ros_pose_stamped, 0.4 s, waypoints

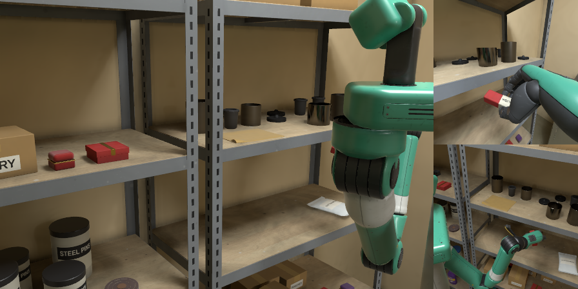R 14 -564 363, 53 -38 -76, -21 -92 32, 27, tips 21 33 153, 30 81 155, 6 79 154. Camera 272 893 723, 15 -96 -24, -99 -15 1
pose: {position: {x: 0.0138, y: -0.5639, z: 0.3634}, orientation: {x: 0.936, y: -0.051, z: 0.294, w: 0.188}}
gripper: {position: 0.0269}
thumb: {thumb_x: 0.0208, thumb_y: 0.0326, thumb_z: 0.1526}
index: {index_x: 0.0301, index_y: 0.0810, index_z: 0.1551}
middle: {middle_x: 0.0055, middle_y: 0.0788, middle_z: 0.1539}

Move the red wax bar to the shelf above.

pose: {position: {x: 0.0437, y: -0.5551, z: 0.4585}, orientation: {x: 0.941, y: 0.051, z: 0.290, w: 0.167}}
gripper: {position: 0.0118}
thumb: {thumb_x: 0.0257, thumb_y: 0.0517, thumb_z: 0.1477}
index: {index_x: 0.0294, index_y: 0.0649, index_z: 0.1501}
middle: {middle_x: 0.0057, middle_y: 0.0752, middle_z: 0.1528}
